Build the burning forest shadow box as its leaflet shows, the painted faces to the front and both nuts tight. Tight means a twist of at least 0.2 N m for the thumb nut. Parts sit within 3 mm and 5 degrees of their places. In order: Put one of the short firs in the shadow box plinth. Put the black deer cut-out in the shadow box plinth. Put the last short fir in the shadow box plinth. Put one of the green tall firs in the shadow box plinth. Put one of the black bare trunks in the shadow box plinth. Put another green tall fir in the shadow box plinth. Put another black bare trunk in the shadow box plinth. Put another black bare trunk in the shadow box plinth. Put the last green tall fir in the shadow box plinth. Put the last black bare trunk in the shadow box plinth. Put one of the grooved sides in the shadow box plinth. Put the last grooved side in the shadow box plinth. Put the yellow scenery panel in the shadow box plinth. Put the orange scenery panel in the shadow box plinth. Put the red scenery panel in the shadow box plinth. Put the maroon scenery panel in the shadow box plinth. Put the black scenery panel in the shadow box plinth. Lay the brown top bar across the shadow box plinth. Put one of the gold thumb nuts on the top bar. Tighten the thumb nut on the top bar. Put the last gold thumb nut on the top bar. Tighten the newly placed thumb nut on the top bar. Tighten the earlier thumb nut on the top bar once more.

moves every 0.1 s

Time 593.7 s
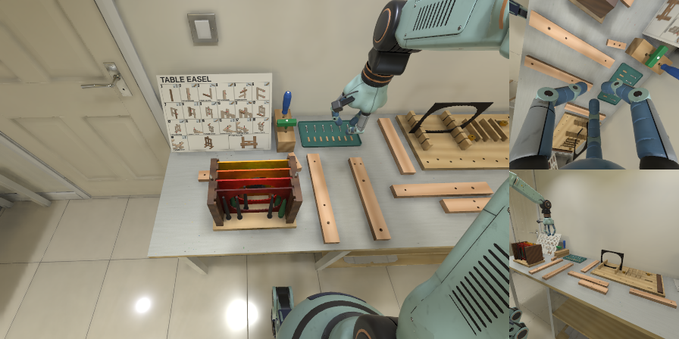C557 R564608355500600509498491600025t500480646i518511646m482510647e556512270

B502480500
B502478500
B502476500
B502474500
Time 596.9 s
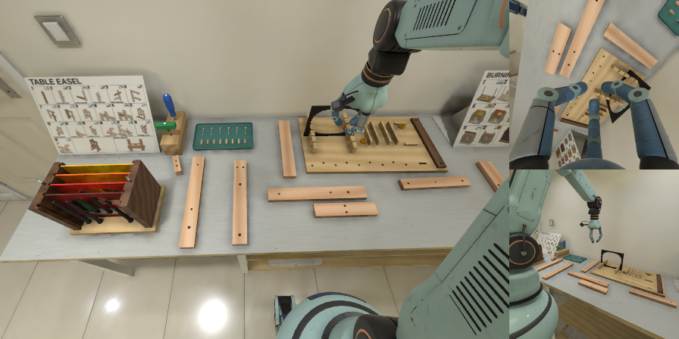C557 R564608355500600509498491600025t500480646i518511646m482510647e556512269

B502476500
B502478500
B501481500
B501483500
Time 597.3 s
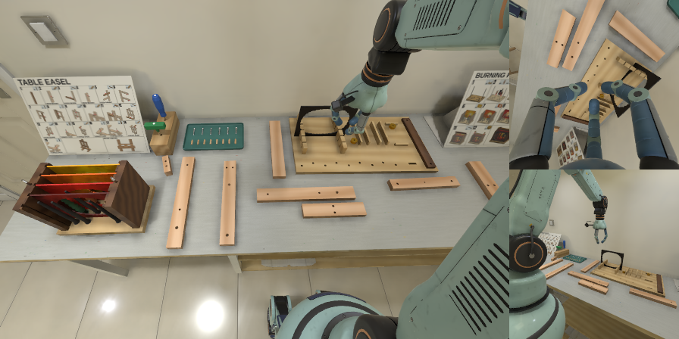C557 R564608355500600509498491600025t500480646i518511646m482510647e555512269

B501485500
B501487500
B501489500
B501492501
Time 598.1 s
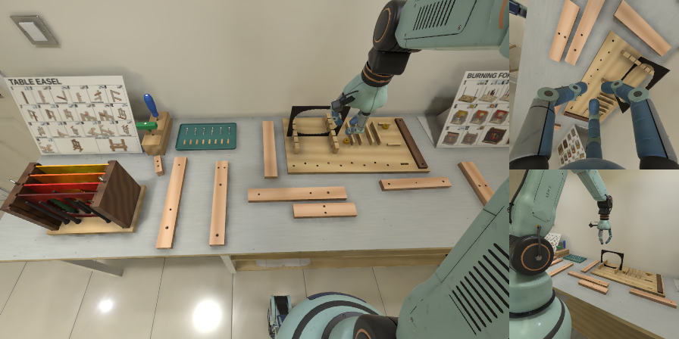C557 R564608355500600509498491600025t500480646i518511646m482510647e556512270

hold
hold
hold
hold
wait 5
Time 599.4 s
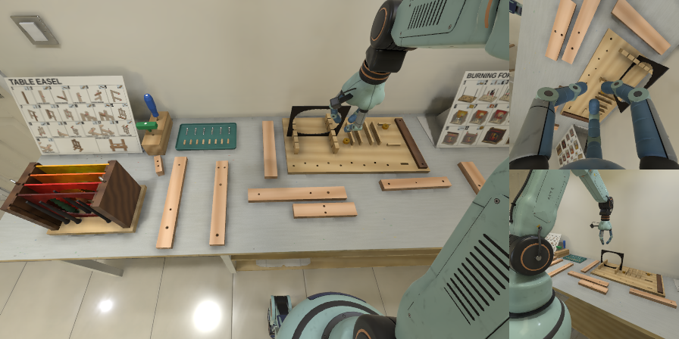C557 R564609360500600509498491600025t500480646i518511646m482510647e556514275

R499513538501501500500
R500515546
R501517548
R501518547
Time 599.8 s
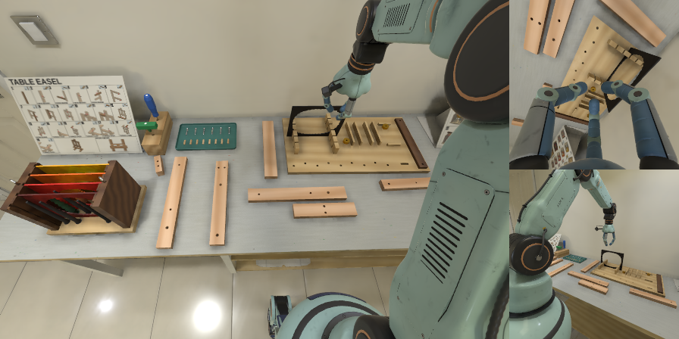C557 R564615379500600509499491600025t500480646i518511646m482510647e557525291

R501518547501501500500
R501518547
R501519546
R501520542
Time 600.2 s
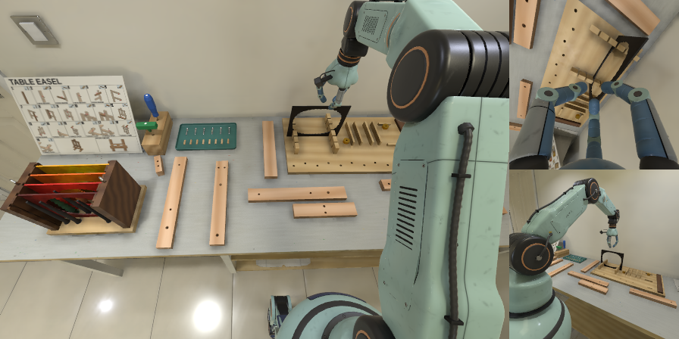C557 R565622396500600508500492600025t500480646i518511646m482510647e558543309

R501521532
R500521522
R499516514
R499510509501501500500
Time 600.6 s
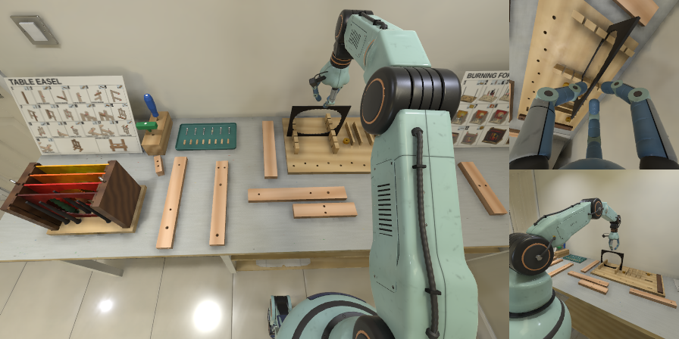C557 R565631409500600509500491600025t500480646i518511646m482510647e559559318

R500505504
hold
R500500500
hold
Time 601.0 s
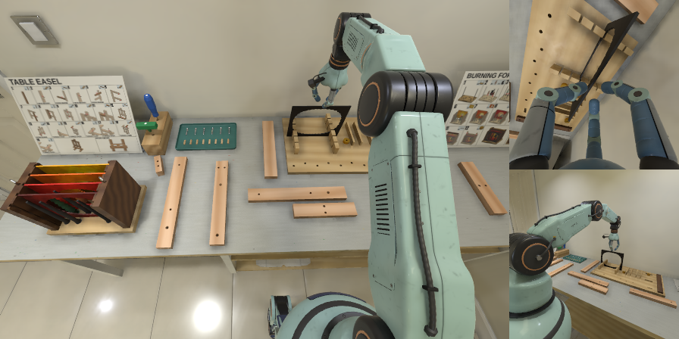C557 R565633410500600509501491600025t500480646i518511646m482510647e559560318

hold
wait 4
R499503501500499500500
R499506501
R499508501
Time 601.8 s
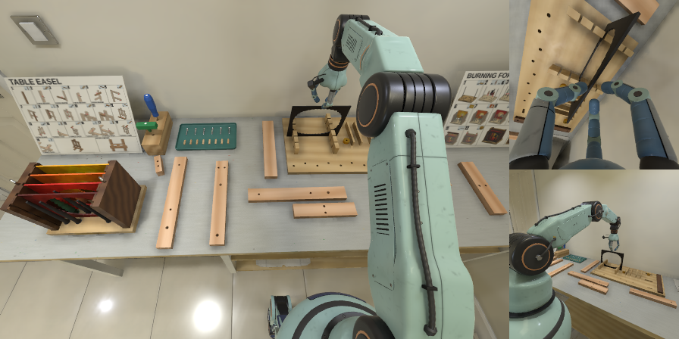C557 R565635411500600509500491600025t500480646i518511646m482510647e559561319

R500507500501500499500
R500507500
R499506500500500500500
R499506500
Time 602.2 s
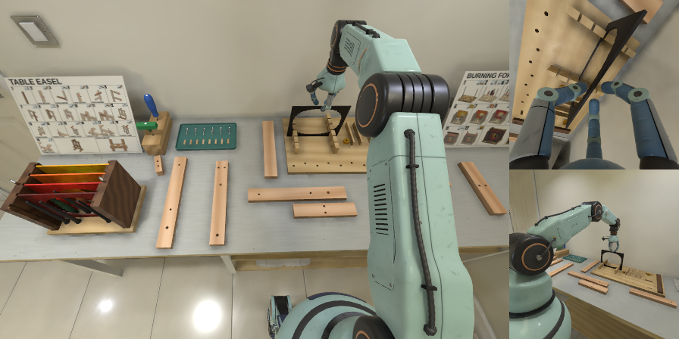C557 R564638411500600510500490600025t500480646i518511646m482510647e558561319

R500504500
R500502500
hold
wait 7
Rt500501500i499499500m502498499
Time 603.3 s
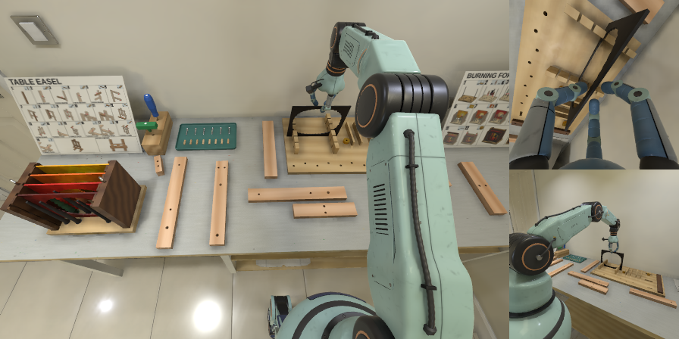C557 R564638411500600510500490600025t500480646i518511646m482510647e558561319

R500501500t500506498i492495497m509495496
Rt500501500i498499499m503498499
Rt500507497i491495496m509495496
Rt500500501i500500501m499500500
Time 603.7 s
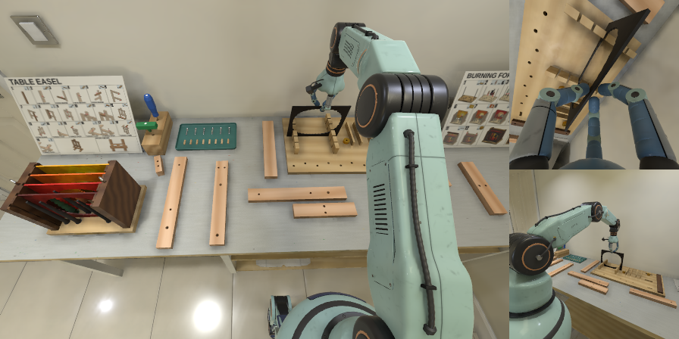C557 R564639411500600510500490600015t500483645i513508645m488507645e558562319

Rt500506498i492495497m507496497
Rt500498501i502501501m498501502
Rt500505498i494497497m506497498
Rt500510495i489494493m511493493
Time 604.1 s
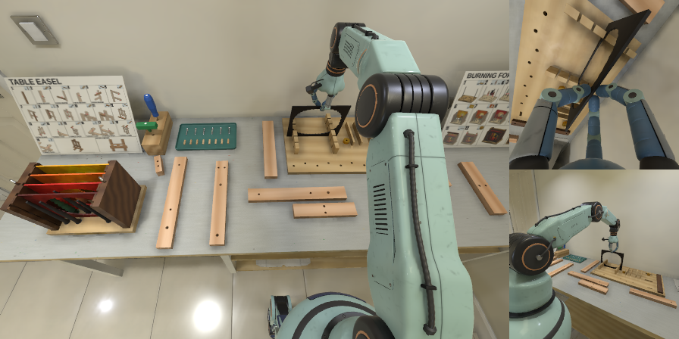C557 R564639411500600510500490600006t500487644i509505643m492505643e558562319

Rt500514493i484491490m516491489
Rm513492491
Rm513492491
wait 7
Rt500511495i489493493m512493492
Rt500504498i496497498m504497497
Rt500495502i507503503m493503503
Rt500491502i512506504m488506504
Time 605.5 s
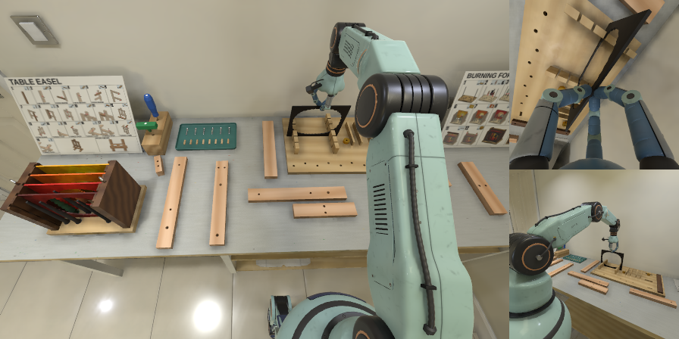C557 R564639411500600510500490600006t500486645i508505643m492505643e558562319

Rt500491502
hold
Rt500498501
hold
Rt500501500
R500501500
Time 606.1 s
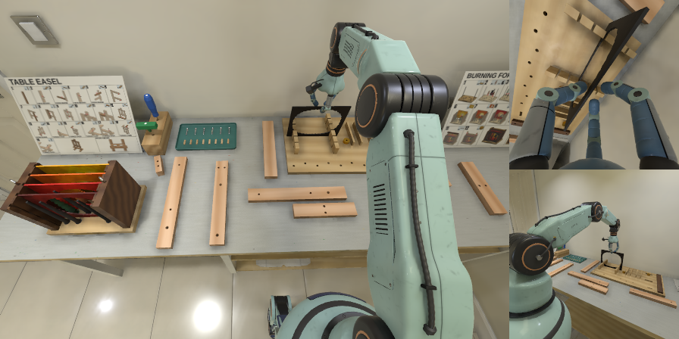C557 R564639411500600510500490600025t500479647i517510646m483510646e558562319

Rt500506499i497498500m504498500
Rt500505500
Rt500505500i497498500m504498500
R499500500t500504500i496498500m504498500
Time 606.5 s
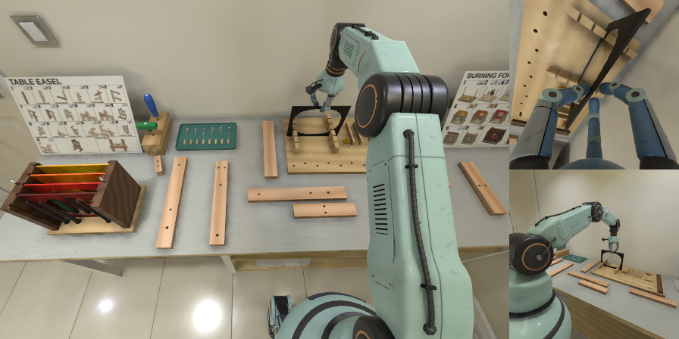C557 R564639411500600510500490600018t500484646i515509646m485509646e558562319

Rt500505500m504498500
Rt500505500i496498500m504497500
Rt500505500i496498500m504497500
Rt500500499i496498500m504497500
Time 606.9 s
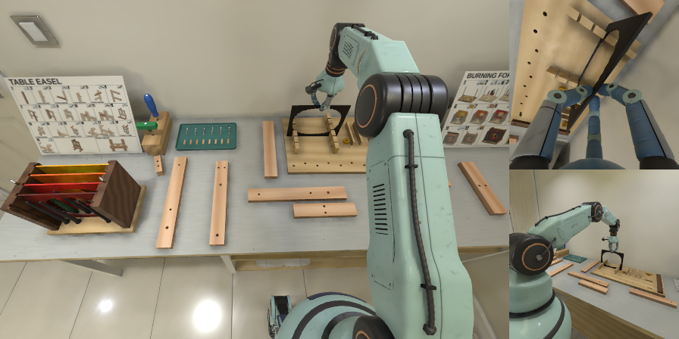C557 R564639411500600510500490600009t500489647i512507646m489507647e558562319

Rt500499500i496497500m505497500
Ri496497500m505496500
Ri496497500m505496499
Ri495497500
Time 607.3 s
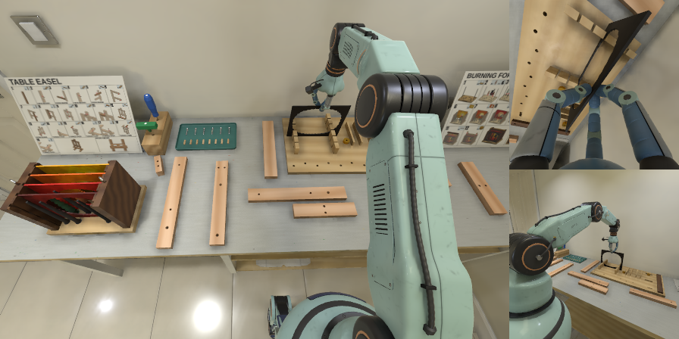C557 R564639411500600510500490600004t500487647i508505647m493504648e558562319

Rt500507497i493496496m508495495
Rt500514493i486491489m516490488
Rt500519489i479488483m523487482
Ri480488484
Rt500518490
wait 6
R500498500
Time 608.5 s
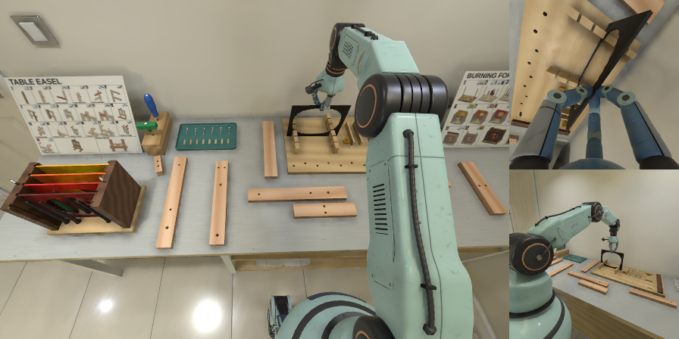C557 R564639411500600510500490600000t500489646i506504646m495504647e558562319

R501495500
R501492500
R500489501
R500486501
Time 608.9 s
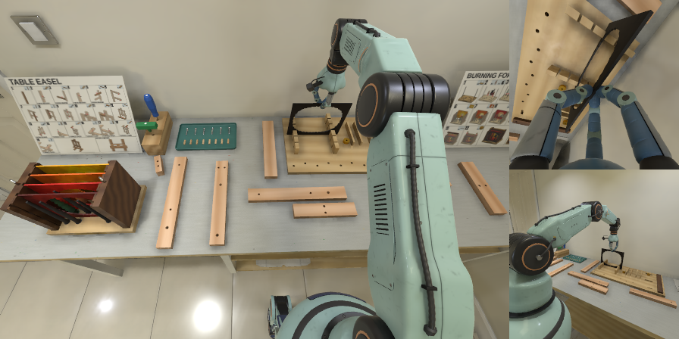C557 R564636411500599510500490599000t500489646i506504646m495504647e558561319

R500484501
R500481501
R500479500
R500477497
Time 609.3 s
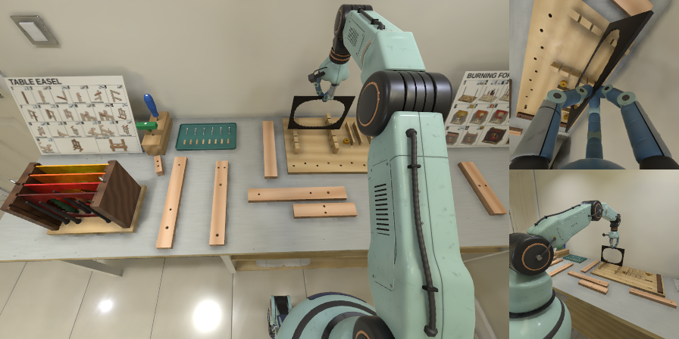C557 R564628411500600510500490600000t500489646i506504646m495504647e558560318

R499477494
R495477488
R492478483
R490477478
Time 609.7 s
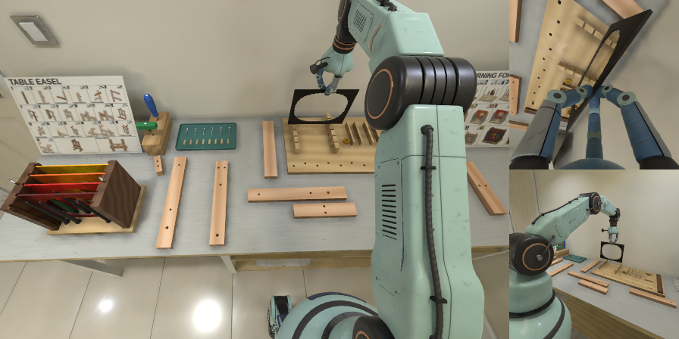C557 R563619408500599510500490599000t500489646i506504646m495504647e557550313

R489476475
R489477474
R489477474
R488478473
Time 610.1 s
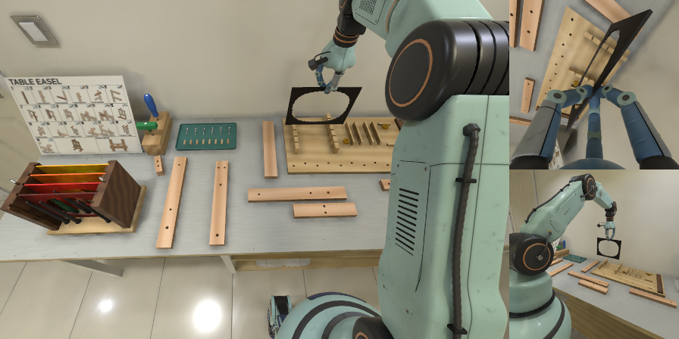C557 R558609397500599511500489599000t500489646i506504646m495504647e555535302

R486479473
R484483473
R483487472498500500500
R481490471
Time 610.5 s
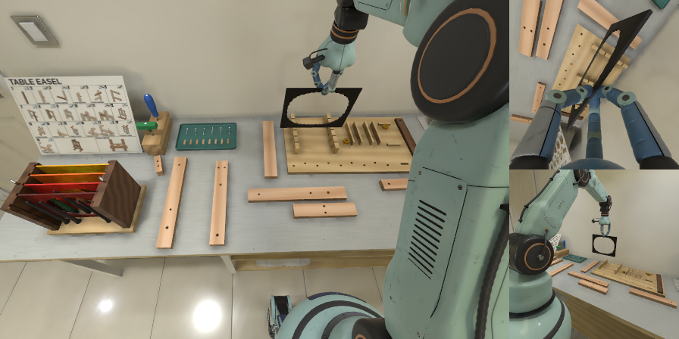C557 R551600384500600510500490600000t500489646i506504646m495504647e552525291

R479490470
R479490470499499500500
R479490470498499500500
R479491471
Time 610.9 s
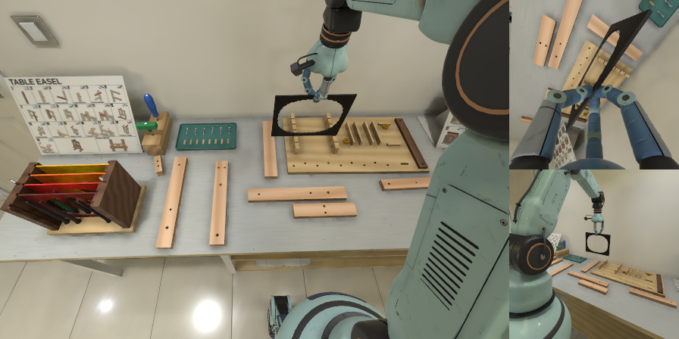C557 R542596371501600509499491600000t500489646i506504646m495504647e549517280

R480491472498500501500
R479490472
R479491472498500500500
R480491471
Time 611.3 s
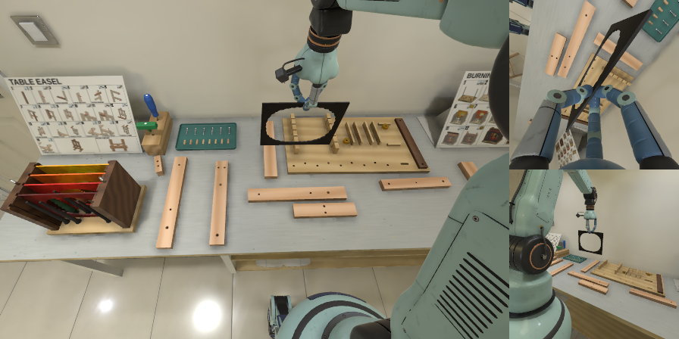C557 R532592358500600507499493600000t500489646i506504646m495504647e548512270

R480491471499499500500
R481490472499499500500
R481490472498500500500
R480490473498500501500
